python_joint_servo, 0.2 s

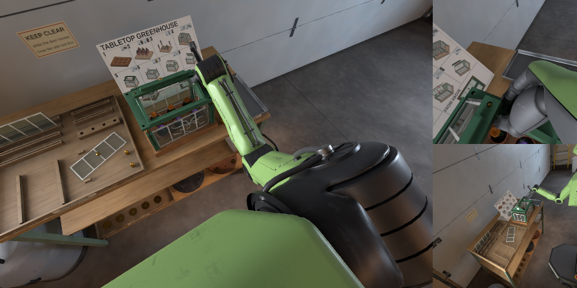R joints 22 14 99 -83 96, 631 -263 228, 59 41 -70, 23 -91 -34, 7, tips 16 35 124, 21 57 125, 4 58 125, -13 57 122. Torso joints 778. Base. Camera 107 -35 755, 42 -25 -87, -52 -85 0
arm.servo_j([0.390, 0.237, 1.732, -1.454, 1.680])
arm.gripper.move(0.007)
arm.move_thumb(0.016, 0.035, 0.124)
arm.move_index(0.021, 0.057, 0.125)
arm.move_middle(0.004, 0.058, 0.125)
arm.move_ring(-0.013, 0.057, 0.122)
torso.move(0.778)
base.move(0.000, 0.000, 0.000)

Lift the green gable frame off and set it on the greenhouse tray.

arm.servo_j([0.414, 0.236, 1.768, -1.510, 1.681])
arm.gripper.move(0.000)
arm.move_thumb(0.020, 0.062, 0.113)
arm.move_index(0.020, 0.044, 0.119)
arm.move_middle(0.004, 0.051, 0.122)
arm.move_ring(-0.012, 0.050, 0.119)
